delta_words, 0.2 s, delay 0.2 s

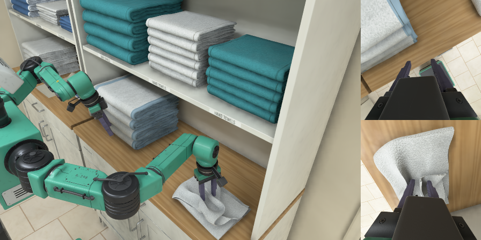R 101 770 690, 8 99 8, 91 -11 40, 32. L -285 648 929, 29 95 13, 33 2 -95, 54. Camera 810, 0 55 84, 100 0 0

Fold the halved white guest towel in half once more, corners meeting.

R right 1 tipaway 0 close 10 L right 0
